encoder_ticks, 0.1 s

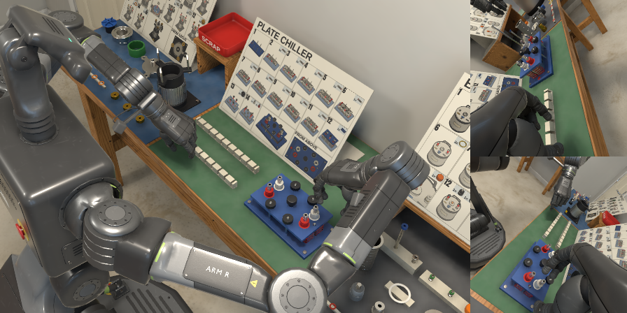R joints 79 58 -55 75 114 -104 -75, 469 -349 205, -2 0 -100, -15 99 1, 41, tips 14 19 124, 24 74 126, 7 75 125, -10 41 65, -21 40 59. L joints 80 50 -89 137 52 -59 23, 350 69 89, 18 7 -98, -39 92 0, 23, tips 15 -20 125, 15 -74 126, 6 -43 74, -10 -40 66, -21 -39 60. Torso joints 249. Base. Camera -105 -747 1103, 41 53 -75, 79 -61 0
2951,2707,1427,2903,3350,867,1199,41,14,19,124,24,74,126,7,75,125,-10,41,65,-21,40,59,2958,2612,1041,3607,2643,1375,2312,23,15,-20,125,15,-74,126,6,-43,74,-10,-40,66,-21,-39,60,249,0,0,2048

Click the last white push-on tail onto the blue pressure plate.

2932,2797,1439,2936,3367,904,1235,41,15,19,124,24,74,126,7,75,125,-10,40,65,-21,39,59,2960,2612,1042,3607,2646,1373,2312,23,15,-20,125,15,-73,126,6,-43,74,-10,-40,66,-21,-39,60,248,0,0,2048
